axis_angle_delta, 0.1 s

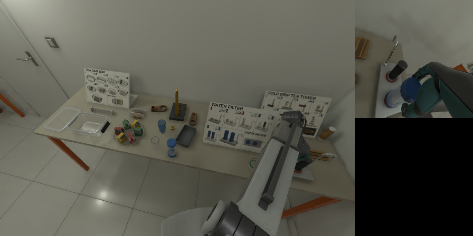R 412 -482 182, 0 1 -100, -81 -59 -1, 65, tips 15 7 122, 24 88 123, 6 88 123, -9 32 78, -18 32 70. Base. Head -2 48. Camera 32 167 914, 67 -2 -74, -4 -100 0

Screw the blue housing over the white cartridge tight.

position: 0.0 0.0 0.1; rotation: -0.02 0.00 1.00 28.5; thumb: 0.0 0.0 0.0; index: 0.0 0.0 0.0; ring: 0.0 0.0 -0.1; little: 0.0 0.0 0.1
base: 0.0 0.0 0.0
